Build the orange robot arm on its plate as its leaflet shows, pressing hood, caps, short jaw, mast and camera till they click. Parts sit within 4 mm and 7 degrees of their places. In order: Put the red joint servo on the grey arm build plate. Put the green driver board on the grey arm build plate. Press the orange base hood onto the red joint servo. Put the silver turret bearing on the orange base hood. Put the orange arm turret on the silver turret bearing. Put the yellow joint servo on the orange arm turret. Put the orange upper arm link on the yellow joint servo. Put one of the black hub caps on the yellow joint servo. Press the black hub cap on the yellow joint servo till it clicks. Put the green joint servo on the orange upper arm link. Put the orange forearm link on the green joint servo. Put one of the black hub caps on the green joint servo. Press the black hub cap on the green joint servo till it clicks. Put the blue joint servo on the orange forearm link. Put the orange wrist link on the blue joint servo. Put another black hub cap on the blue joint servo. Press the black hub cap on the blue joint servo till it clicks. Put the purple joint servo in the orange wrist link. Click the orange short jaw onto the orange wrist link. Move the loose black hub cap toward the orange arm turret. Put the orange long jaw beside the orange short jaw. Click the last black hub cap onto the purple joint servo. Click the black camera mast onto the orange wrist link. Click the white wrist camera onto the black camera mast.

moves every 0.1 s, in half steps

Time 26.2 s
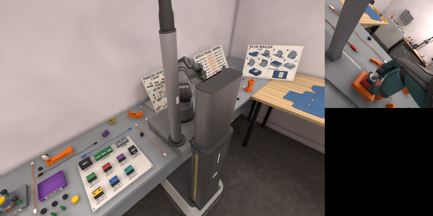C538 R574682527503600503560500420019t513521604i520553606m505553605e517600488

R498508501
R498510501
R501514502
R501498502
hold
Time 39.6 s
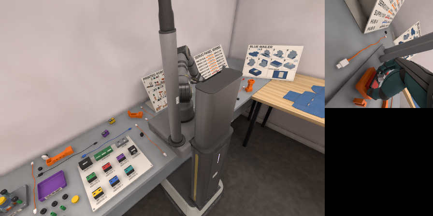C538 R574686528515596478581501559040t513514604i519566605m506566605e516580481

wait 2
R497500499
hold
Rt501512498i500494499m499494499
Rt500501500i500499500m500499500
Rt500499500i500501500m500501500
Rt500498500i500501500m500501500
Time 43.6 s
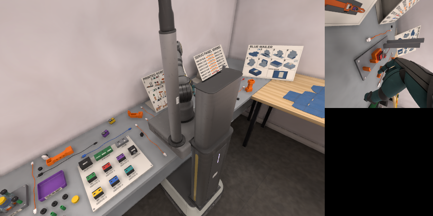C538 R548678507529581449582506557037t513504605i513572605m505536562e502571475

R409520421484502482500t500502500i500497500
R420512431489502485500t500510500i500492500m500500498
R438508448495500489500t500501500i500502500m501500500
R457506461498500492500t500499499m500499500
R476506478498500494500m500500501
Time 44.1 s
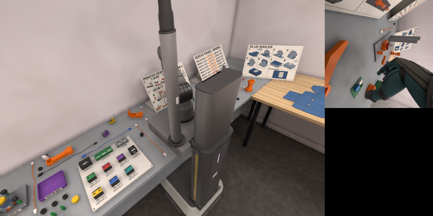C538 R532681493537574444583501556033t513507605i513570605m505537562e491573473

hold
hold
hold
R508522491
R514542483e500528521
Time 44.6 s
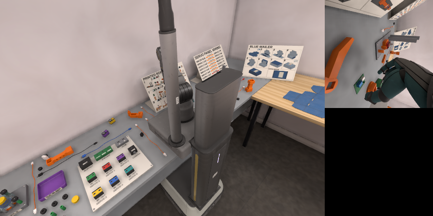C538 R531682491538573443583500556036t513506604i513572605m505537562e490574474

R516550478
R514540483
R509530487
R507524489
hold
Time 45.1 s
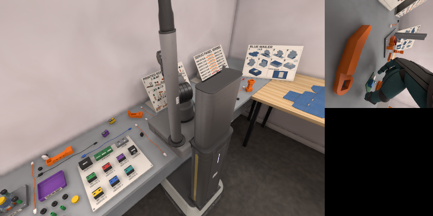C538 R534691487538573443583500556036t513506604i513572605m505537562e489581478

hold
R500500500
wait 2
Rt500506500i500495500
hold
Rt500506500i500495500
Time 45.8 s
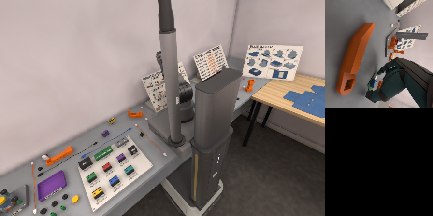C538 R534692487538573443583500556031t513509604i513569605m505537562e489582478

Rt500505500i500495500
Ri500495500
Rt500504500i500495500
Rt500504500i500495500
Rt500504500i500495500
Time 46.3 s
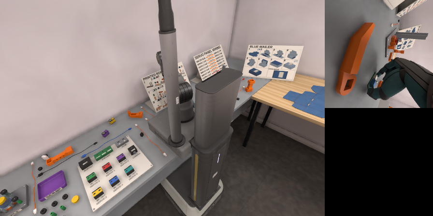C538 R534692487538573443583500556020t513516604i513561605m505537562e489582478

Rt500504500i500495500
Rt500504500i500495500
Ri500495500
Rt500501500i500497499
Rt501506499i501493498m500500498
Rt501510498i501490497m500500497
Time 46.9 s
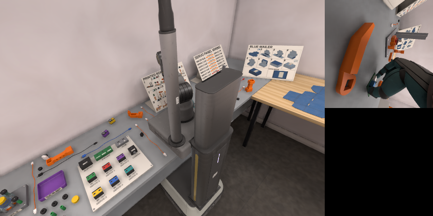C538 R534692487538573443583500556017t513518604i513557605m505537562e489582478

Rt501511498
Rt501512498i501490498m500500497
hold
Rm500500497
Rt500510498i501489497
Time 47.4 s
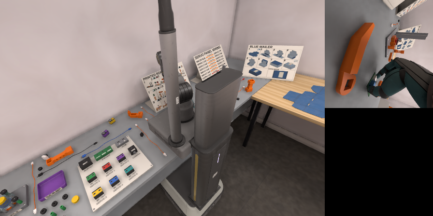C538 R534692487538573443583500556015t513519604i513557605m505537557e489581478

hold
R501494502i502489497m500500498
R501480502501500502500
R503468503503502510500
R508462504505506524500t501508498i501493498m500500498
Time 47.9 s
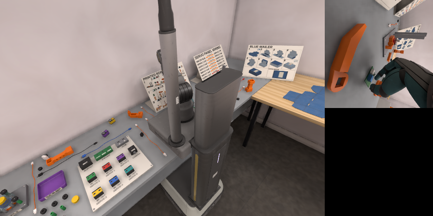C538 R534689487535575444583503555003t513527603i514548603m505537555e490578477

R516464505511510534500t501506499i500495499m500501498
R525464507514512540500i500496499
R496508499498498492500t499498502i499504503m500500509
Rt499498502i499504503
R480522498490492476500t499500501i499502502
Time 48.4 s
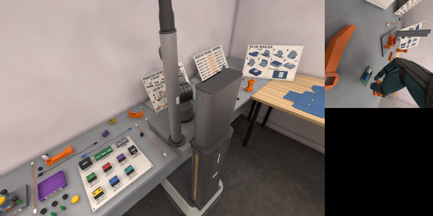C538 R534687487530577444584506554003t513528604i513550605m505537561e493573475

Rt500504500i500496500
Rt500505500i501495500
Ri501495500
Rt500498500i500499500
Rt500491500i499510500
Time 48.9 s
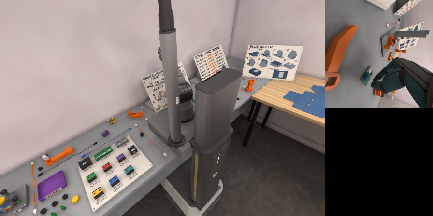C538 R534687487531577444584506554000t513531604i514545605m505537562e492574475

Rt500485500i499517500
Rt500482500i499520500
Rt500483500i500518500
Ri500512500
hold
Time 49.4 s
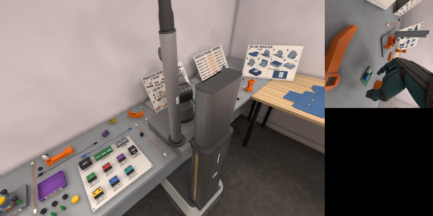C538 R534687487531577444584506554031t513510604i513570606m505537562e492574475

hold
hold
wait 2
R499502503499490498500
R496504508498478494500
R495506510499468490500
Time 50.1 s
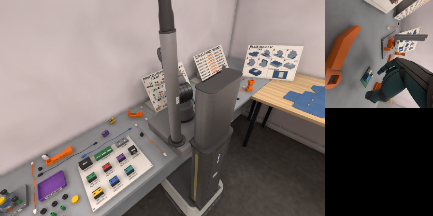C538 R534688488537576446579504561033t513508604i513571606m505537562e491575475

R493508513499464490500
R495512510500470492500
R496518508500476494500
R499522504501486496500
R501524502
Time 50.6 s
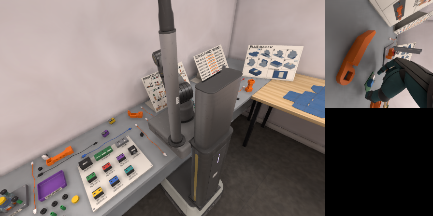C538 R534691490551573455566500575033t513508604i513571606m505537562e483579475

hold
R500508500
hold
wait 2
R499498503t500506500i500497500
Ri500496500
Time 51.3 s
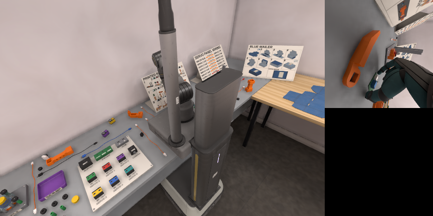C538 R534693490551573455566500575032t513509604i513570606m505537562e482582476

Ri500496500
Rt500504500i500495500
Rt500504500i500495500
Ri500495500
Rt500504500i500494500
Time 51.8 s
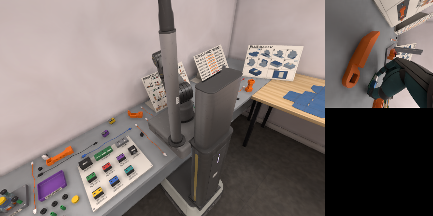C538 R534693491551573455566500575021t513516604i513563606m505537562e482581476

Rt500504500i500494500
Ri500494500
Rt500504500i500493499
Rt500501500i500496499
Rt500506499i500493498m500500498
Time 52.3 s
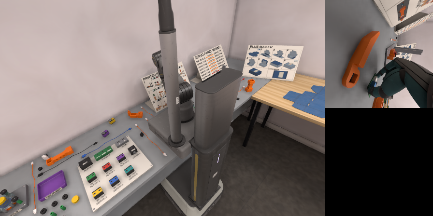C538 R534693491551573455566500575017t513518605i513558606m505537562e482581476

Rm500500497
Ri501495499
Rt500505499m500500497
hold
Rm500500498
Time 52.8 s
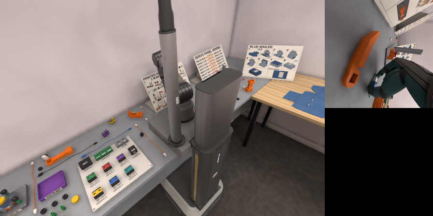C538 R534693491551573455566500575016t513518604i513557605m505537559e482581476

hold
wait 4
R501498502
R501496502
R500492500
R500490500
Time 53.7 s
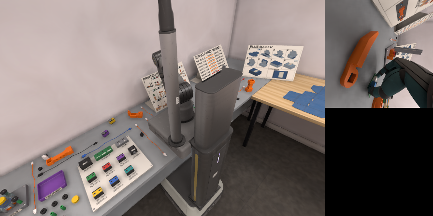C538 R534692491551573455566500575016t512518604i513557606m506537557e483581475

R500486500
R500484500
R500482500
R500482500
R500486500
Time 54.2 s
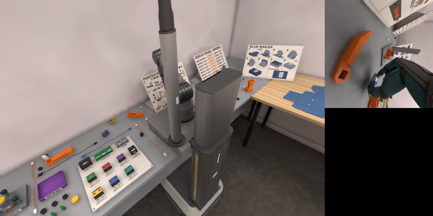C538 R534689491551573455566500575016t512518604i513557606m506537557e483578474

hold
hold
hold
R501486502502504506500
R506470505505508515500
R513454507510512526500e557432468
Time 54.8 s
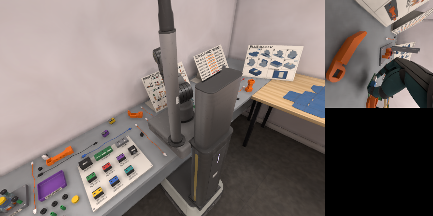C538 R534686491547576455568502574016t512518604i513557605m506537557e485574472

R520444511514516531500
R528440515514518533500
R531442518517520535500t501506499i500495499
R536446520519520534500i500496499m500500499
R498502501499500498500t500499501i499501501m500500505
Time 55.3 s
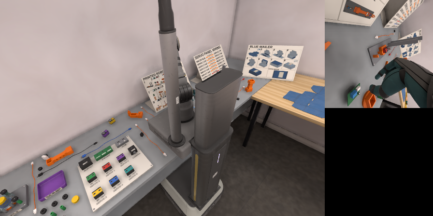C538 R539674494520590461575512565009t513523604i513552604m506537557e501558460

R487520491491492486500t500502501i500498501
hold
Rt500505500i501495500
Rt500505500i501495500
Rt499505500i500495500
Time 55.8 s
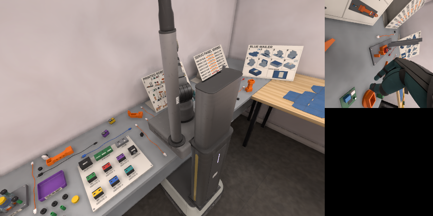C538 R538676493527587458574510567003t513527604i514549606m506537562e497561463

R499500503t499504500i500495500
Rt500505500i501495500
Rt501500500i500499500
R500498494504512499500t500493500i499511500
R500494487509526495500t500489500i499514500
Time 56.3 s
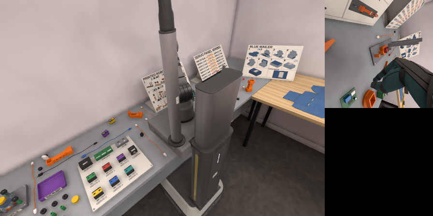C538 R537676493527587458574509567000t513531605i514544606m506537562e497561463

R498494482513538494500i499513499
R498498480514542491500t500494500
R497502478514544491500
R497506478512544492500
R497506478512544492500
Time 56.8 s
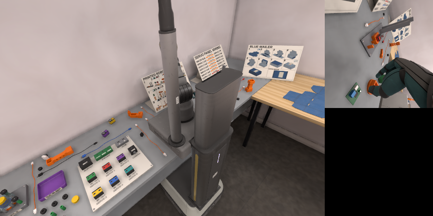C538 R537676487518590461592498539015t513520605i513558605m506537562e496562464

R496508480512544492500
R497508482514542491500
R495508485514542491500
R496508487512542492500
R495506491512544492500
